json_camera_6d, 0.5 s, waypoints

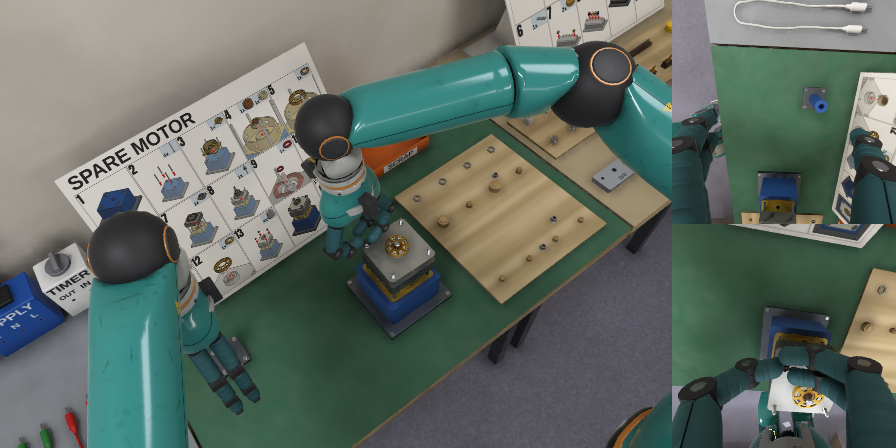R 39 25 767, 21 56 80, 67 -68 30, 0, tips 0 -9 129, 12 4 128, -12 10 131. L -149 155 652, 11 56 82, -56 -65 52, 126, tips 0 76 146, 12 -74 147, -12 -74 147. Base. Camera 778, -11 -56 -82
{"right": {"position": [0.039, 0.025, 0.767], "rotation": [-0.710, -0.479, 0.517, 0.673, -0.678, 0.296], "gripper": 0.000, "thumb": [0.000, -0.009, 0.129], "index": [0.012, 0.004, 0.128], "middle": [-0.012, 0.010, 0.131]}, "left": {"position": [-0.149, 0.155, 0.652], "rotation": [-0.819, 0.520, -0.242, -0.562, -0.645, 0.517], "gripper": 0.126, "thumb": [0.000, 0.076, 0.146], "index": [0.012, -0.074, 0.147], "middle": [-0.012, -0.074, 0.147]}, "base": [0.000, 0.000, 0.000]}

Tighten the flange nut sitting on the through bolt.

{"right": {"position": [0.038, 0.031, 0.764], "rotation": [-0.907, 0.417, -0.055, -0.365, -0.715, 0.596], "gripper": 0.007, "thumb": [0.000, -0.013, 0.129], "index": [0.012, 0.009, 0.129], "middle": [-0.012, 0.013, 0.131]}, "left": {"position": [-0.149, 0.155, 0.652], "rotation": [-0.819, 0.520, -0.242, -0.563, -0.645, 0.517], "gripper": 0.126, "thumb": [0.000, 0.076, 0.146], "index": [0.012, -0.074, 0.147], "middle": [-0.012, -0.074, 0.147]}, "base": [0.000, 0.000, 0.000]}
